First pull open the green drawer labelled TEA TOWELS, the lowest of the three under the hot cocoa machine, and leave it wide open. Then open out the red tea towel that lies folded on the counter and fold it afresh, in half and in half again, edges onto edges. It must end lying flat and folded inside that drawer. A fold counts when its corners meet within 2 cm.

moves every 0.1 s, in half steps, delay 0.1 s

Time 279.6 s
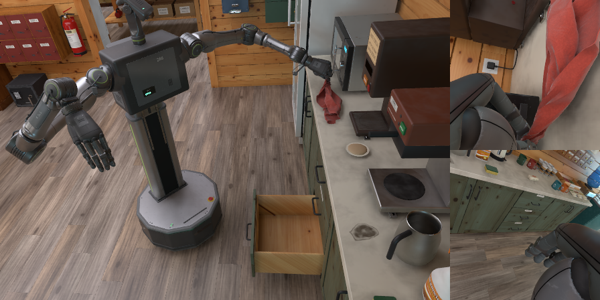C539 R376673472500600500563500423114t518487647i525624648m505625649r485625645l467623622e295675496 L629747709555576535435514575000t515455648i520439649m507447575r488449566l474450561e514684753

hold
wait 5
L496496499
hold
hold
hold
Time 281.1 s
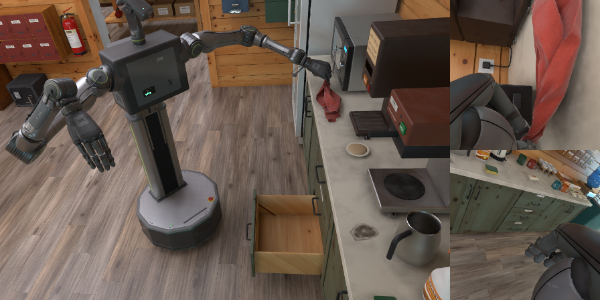C539 R376673472500600500563500423114t518487647i525624648m505625649r485625645l467623622e295675496 L630750714559570540438508578000t515455648i520439649m507447575r488449566l474450561e513686753

L514530542515504493500
L513528538
L511524535
L507516525
hold
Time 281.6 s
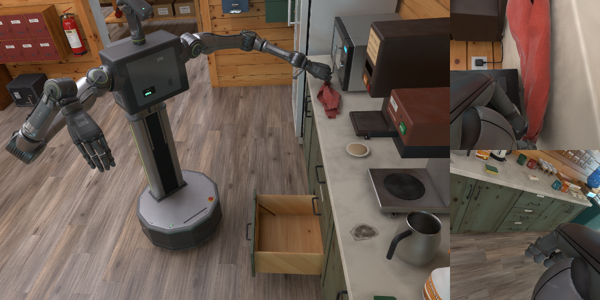C539 R376673472500600500563500423114t518487647i525624648m505625649r485625645l467623622e295675496 L634757722562564545440504580000t515455648i520439649m507447575r488449566l474450561e512694752

L499500506
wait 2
Lt504486495i502513495m500500501r500500501l500500501
Lt503498498i500499499m500501506r500501505l501501502
Lt503511499i499484500m500501510r500503510l501502505
Lt502516500i498479500m500499509r500501507l501502505
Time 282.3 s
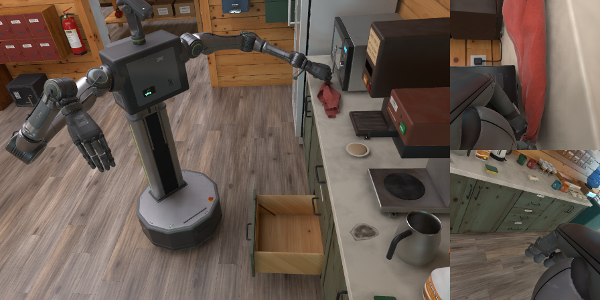C539 R376673472500600500563500423114t518487647i525624648m505625649r485625645l467623622e295675496 L634757723562564545440504580000t516456648i520438649m507447579r488450570l474451562e512695752

Lt501516501i498480500m500500507r500500503
Lt500508501i499490500m500501504r500500502l500500502
Lt500502500i499497500r500501504l500500502
hold
Li500501500l500500502
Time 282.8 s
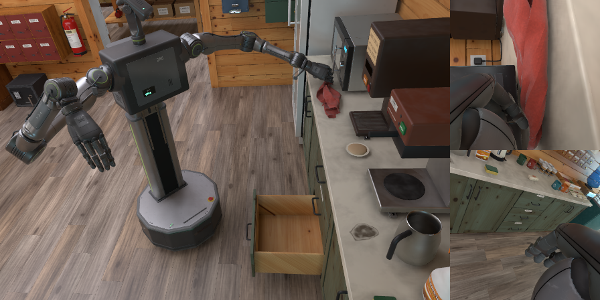C539 R376673472500600500563500423114t518487647i525624648m505625649r485625645l467623622e295675496 L634757723562564545440504580021t518472648i518417649m508448588r488452578l474452568e512695752

Ll500500502
hold
hold
Ll501501501
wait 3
L494488501
L490472502
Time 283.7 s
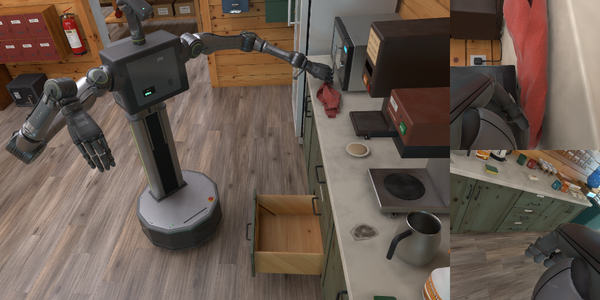C539 R376673472500600500563500423114t518487647i525624648m505625649r485625645l467623622e295675496 L634757723562564545440504580020t518471648i518417649m508448588r488452579l475453571e512694752

L487456505
L485444505
L482440501500502502500
L482438491499502504500
L479436474497504507500
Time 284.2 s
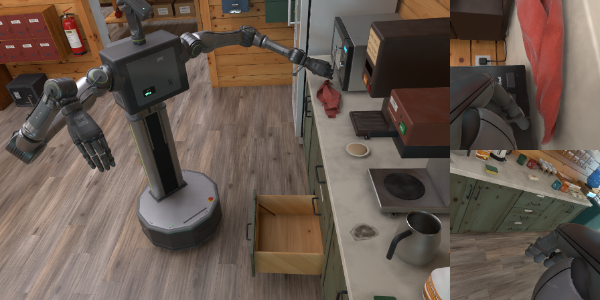C539 R376673472500600500563500423114t518487647i525624648m505625649r485625645l467623622e295675496 L632749724563564544440503580020t518471648i518417649m508448588r488452579l475453571e512683755

L476434450494504511500
L474432426495506515500
L472434406493506518500
L473440391493506518500
L477452382494504513500
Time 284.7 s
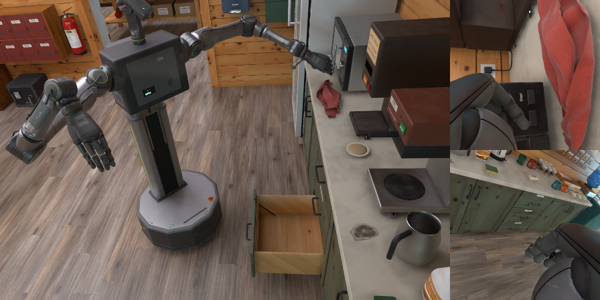C539 R376673472500600500563500423114t518487647i525624648m505625649r485625645l467623622e295675496 L629739714559570541442502581020t518471648i518417649m508448588r488452579l475453571e514670754

L482462375
L488472372499502504500
L490478372
L492480373
L492482383
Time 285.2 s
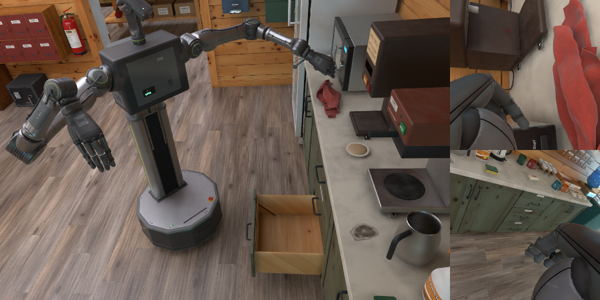C539 R376673472500600500563500423114t518487647i525624648m505625649r485625645l467623622e295675496 L626732688555574538443500582020t518471648i518417649m508448588r488452579l475453571e521681745

L493486401
L493488430
L494492460
hold
hold
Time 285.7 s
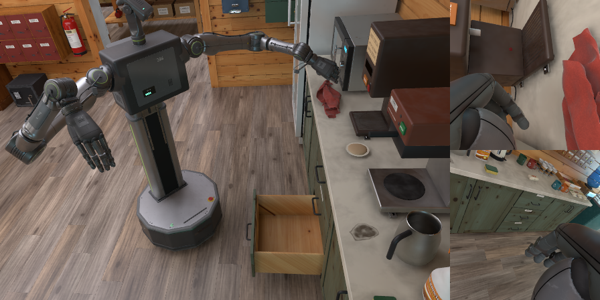C539 R376673472500600500563500423114t518487647i525624648m505625649r485625645l467623622e295675496 L625730672555574538443500583020t518471648i518417649m508448588r488452579l475453571e525691736

hold
hold
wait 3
L498498502
hold
hold
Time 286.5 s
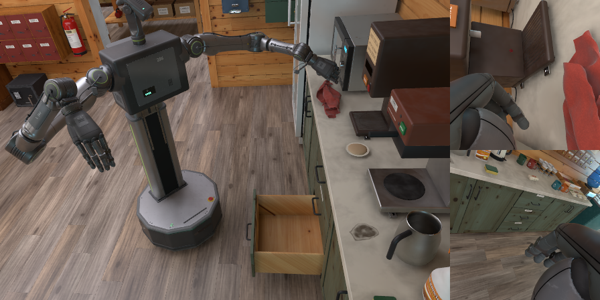C539 R376673472500600500563500423114t518487647i525624648m505625649r485625645l467623622e295675496 L625730672555574538444500583020t518471648i518417649m508448588r488452579l475453571e525691736

hold
L491506498496490503500
L483516495493480503500
L473528489487466507500
L467538486483456507500
L462544483481448508500
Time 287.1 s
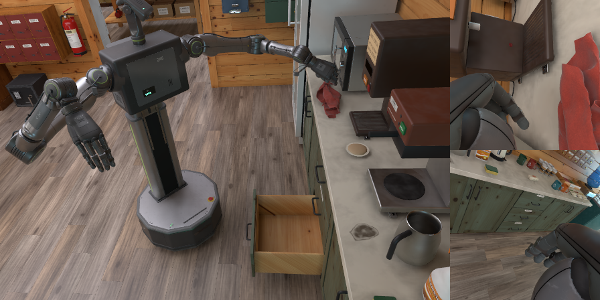C539 R376673472500600500563500423114t518487647i525624648m505625649r485625645l467623622e295675496 L622734671548578541433503574020t518471648i518417649m508448588r488452579l475453571e525697733

L460546481480444510500
L460548481480442510500
L460548481480442510500
L460548483480442510500
L462544485481446510500
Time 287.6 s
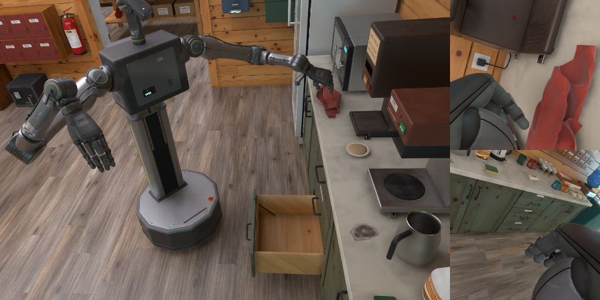C539 R376673472500600500563500423114t518487647i525624648m505625649r485625645l467623622e295675496 L614744667526586543410506543020t518471648i518417649m508448588r488452579l475453571e525710723

L467538488485454507500
L474528491489466506500
L483518495493478503500
hold
hold
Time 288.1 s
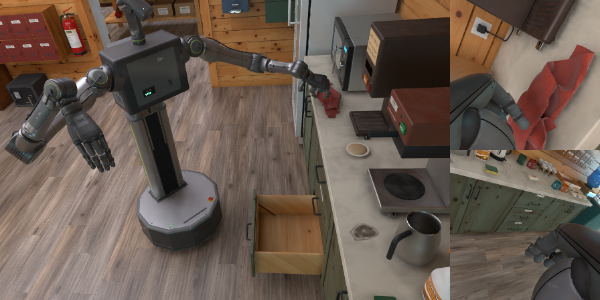C539 R376673472500600500563500423114t518487647i525624648m505625649r485625645l467623622e295675496 L609750665513591540402505521020t518471648i518417649m508448588r488452579l475453571e524716717

hold
hold
L493514503500500498500
L489530504499502496500
L487538505
L491536504
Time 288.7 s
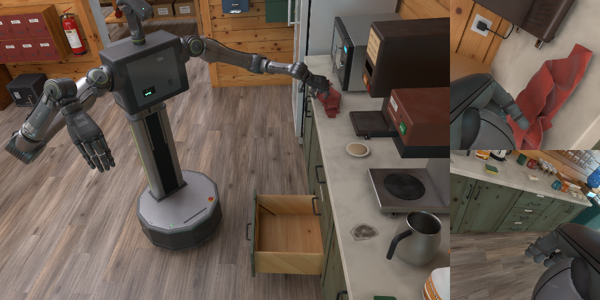C539 R376673472500600500563500423114t518487647i525624648m505625649r485625645l467623622e295675496 L608753665514591540402506521020t518471648i518417649m508448588r488452579l475453571e522719717

L496530503
L498526500
L500516500
hold
hold
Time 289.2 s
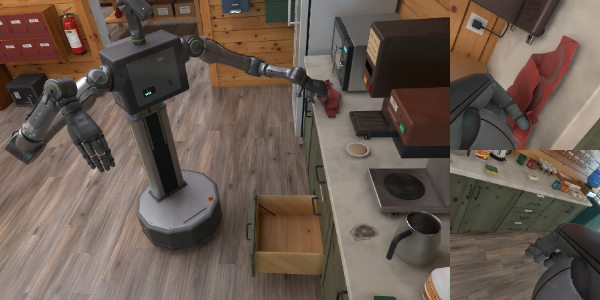C539 R376673472500600500563500423114t518487647i525624648m505625649r485625645l467623622e295675496 L608759665515590540403506521020t518471648i518418649m508448588r488452579l475453571e521722717

hold
L500500502t500497500i500503500
Lt500495500i500505500
L502500502t501500500
L502500502i500506500
L504500501i500506500
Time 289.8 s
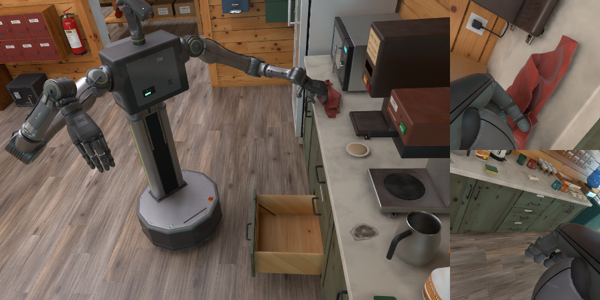C539 R376673472500600500563500423114t518487647i525624648m505625649r485625645l467623622e295675496 L608759665515590540403506521019t518472648i518422649m508448588r488452579l475453571e521722717

R498498502 L504500501t500499500i500506500
Li501507500
L502500502i501507500
L502500502i501507499
L504502501i501508499
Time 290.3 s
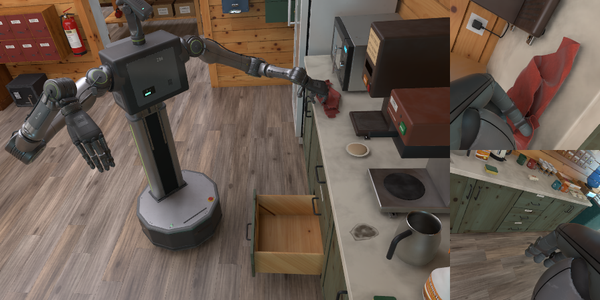C539 R376673472500600500563500423114t518487647i525624648m505625649r485625645l467623622e295675496 L609758665515590540403507521017t518474649i519430650m508448588r488452579l475453571e521722716

Li501507499
L504502501
Li501505500
L500500502i501505500
L496492503i501505499
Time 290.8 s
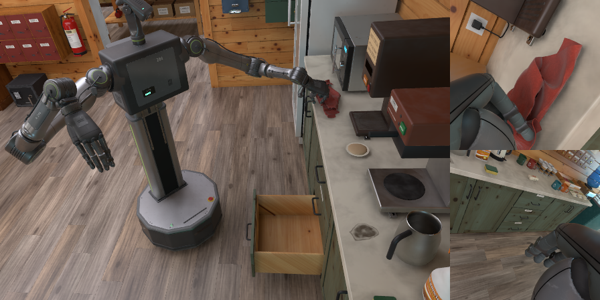C539 R376673472500600500563500423114t518487647i525624648m505625649r485625645l467623622e295675496 L609758665515590540403506521015t517476649i520438650m508448588r488452579l475453571e521722715

L493482503t500491499i500503499
L489472504t501487498i501505498m500500499r500500498l500500499
L486466503t501487498i501505498m500500497r500500496l500500497
L486464503t501491498i501506498m500500496
L486466503t500501501i499495502m500500502r500500502l500500502
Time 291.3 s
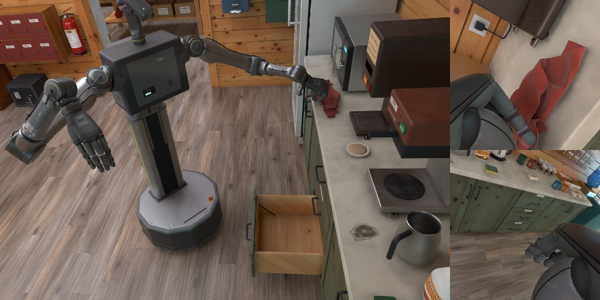C539 R376673472500600500563500423114t518487647i525624648m505625649r485625645l467623622e295675496 L608755665515590540403507521000t518463647i521445647m508448586r488452576l474453569e522720717

L490476502t499499501i499497501r500500503
L494484501t499497501
Lt500494500i500497501
Lt500494500
Lt500494500
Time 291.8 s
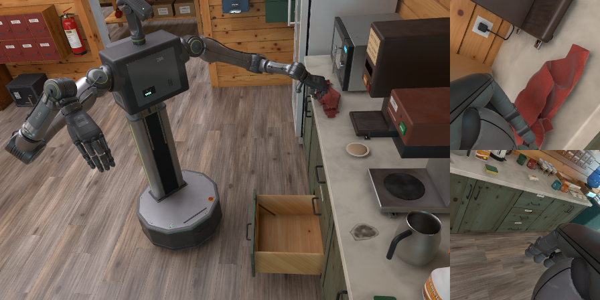C539 R376673472500600500563500423114t518487647i525624648m505625649r485625645l467623622e295675496 L607751665515590540403506521000t518458648i520439649m508448589r488452579l474453571e523717718

Lt500495500
Lt500499500i499495500
Lt500504500i498489501
Lt500507500i498490500
Lt500510500i499489499
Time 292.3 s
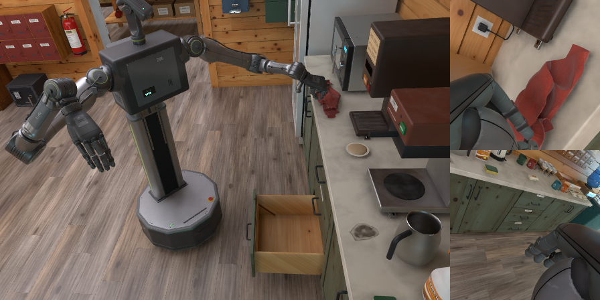C539 R376673472500600500563500423114t518487647i525624648m505625649r485625645l467623622e295675496 L607751665515590540403506521001t518458648i519430650m508448589r488452579l474453571e523717718

hold
hold
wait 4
L496500503
L496506501
L498512498500498502500
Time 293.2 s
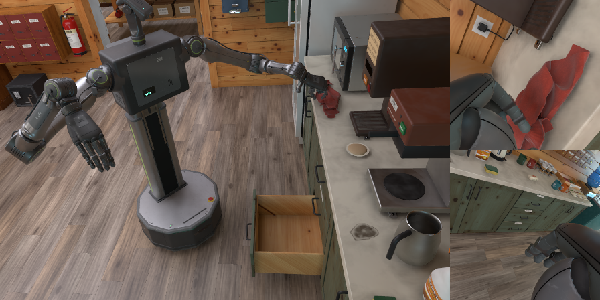C539 R376673472500600500563500423114t518487647i525624648m505625649r485625645l467623622e295675496 L607751665515590540403506521011t518465648i519424649m508448589r488452579l474453571e523717719

L498518498
L498520498
L498522500500500502500
L498522500
L498522502
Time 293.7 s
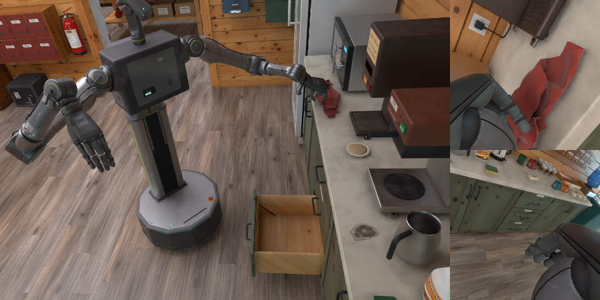C539 R376673472500600500563500423114t518487647i525624648m505625649r485625645l467623622e295675496 L607755665513591540402505521011t518465648i519424649m508448589r488452579l474453571e522720717

L498520500
L498514500
L498508500
hold
hold
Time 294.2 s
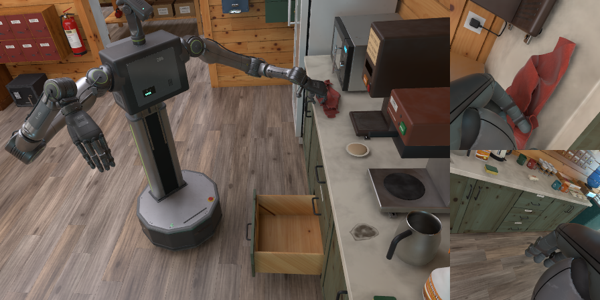C539 R376673472500600500563500423114t518487647i525624648m505625649r485625645l467623622e295675496 L607759665513591540402505521012t518466648i518424649m508448589r488452579l474453571e521722716

Lt500498500
Lt500494500i500503501
Lt500499500
Li500504500
Li501507499
Li501507500
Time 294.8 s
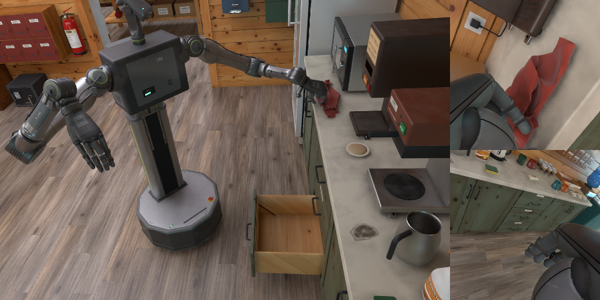C539 R376673472500600500563500423114t518487647i525624648m505625649r485625645l467623622e295675496 L606758665513591540402505521010t518466648i518426650m508448589r488452579l474453571e521722716

Li501506500
Li501507500
Li501508499
Li501508499
Li501508499
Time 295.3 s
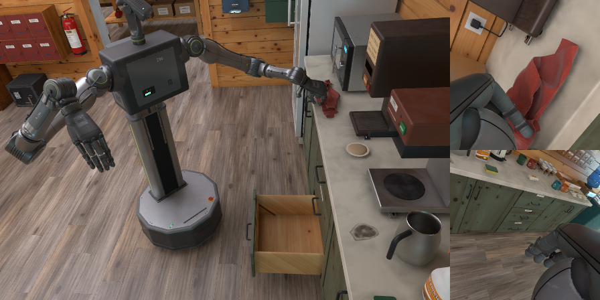C539 R376673472500600500563500423114t518487647i525624648m505625649r485625645l467623622e295675496 L607758665514591540402505521007t518466648i519432650m508448589r488452579l474453571e521722716

Li501507499
Li501507499
Lt501495499i501504499m500500499l501500499
Lt501490498i501507498m500500497r500500498l501500498
Lm500500496r500500496l501500497
